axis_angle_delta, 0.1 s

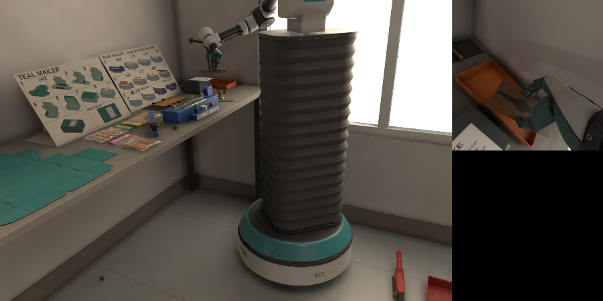R 232 -656 890, 1 0 -100, -52 -85 0, 54, tips 15 13 125, 23 80 126, 7 83 125, -10 43 56, -22 42 51. Base. Camera 687 1474 1277, -22 -90 -38, -97 25 -5

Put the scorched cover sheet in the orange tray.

position: -1.4 -2.1 -0.4; rotation: 0.01 0.00 -1.00 7.5; gripper: 3.9; thumb: 0.1 1.3 -0.2; index: 0.0 -0.4 0.0; middle: 0.0 -0.8 -0.2; ring: 0.0 0.0 0.0; little: 0.1 0.0 0.1
base: 0.0 0.0 0.0
